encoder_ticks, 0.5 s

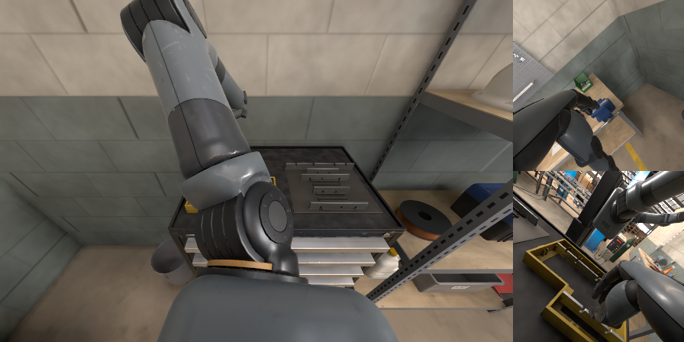R joints 138 64 115 91 20 98 -15, 209 -563 73, -1 13 -99, -15 98 13, 10, tips 16 33 124, 25 60 125, 6 60 125, -13 40 66. L joints 114 44 -57 81 -99 103 -120, 499 -40 337, 0 0 -100, -100 0 0, 96, tips 17 13 122, 29 -106 123, 6 -107 125, -18 -107 121. Torso joints 635. Head -85 39. Camera 58 -85 438, 7 -78 -63, -100 -9 0
3618,2772,3361,3086,2281,3167,1876,10,16,33,124,25,60,125,6,60,125,-13,40,66,3343,2549,1399,2974,927,3220,688,96,17,13,122,29,-106,123,6,-107,125,-18,-107,121,635,1082,2491

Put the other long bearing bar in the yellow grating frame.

3655,2872,3166,3028,2206,3199,1709,10,17,33,124,24,60,125,6,60,125,-13,40,66,3345,2549,1400,2971,927,3221,686,96,17,13,122,29,-106,123,6,-107,125,-18,-107,121,634,1083,2491
